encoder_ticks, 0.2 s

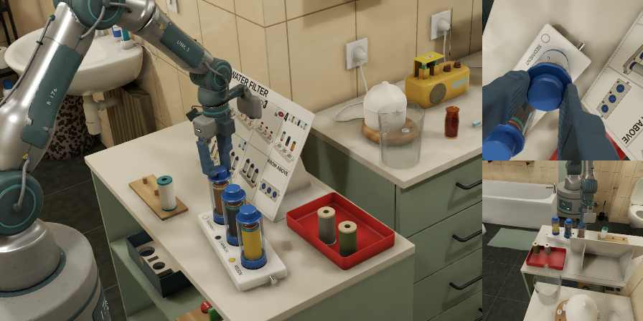R joints -37 38 101 -1 41 93, 477 338 963, 1 0 -100, 82 58 1, 36. Torso joints 245. Base. Camera 394 -1164 1838, 7 86 -50, 99 -14 -10
1622,2475,3199,2038,2512,3103,36,245,0,0,2048

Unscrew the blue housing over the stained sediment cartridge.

1614,2476,3199,2049,2517,2757,0,245,0,0,2048
